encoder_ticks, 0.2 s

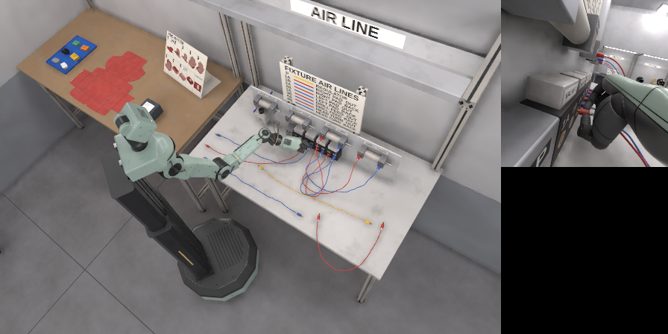R joints -21 25 59 -70 -60 110, 788 79 44, 60 -15 -78, 42 -78 47, 0, tips 20 42 127, 25 68 130, 8 54 76, -13 51 68. Torso joints 745. Base. Camera 255 -1001 1925, 9 51 -86, 90 -40 -15
1805,2337,2717,1252,1368,3302,0,20,42,127,25,68,130,8,54,76,-13,51,68,745,0,0,2048

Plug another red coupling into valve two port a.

1804,2362,2677,1245,1374,3315,0,26,64,116,30,47,117,8,54,76,-13,51,67,745,0,0,2048
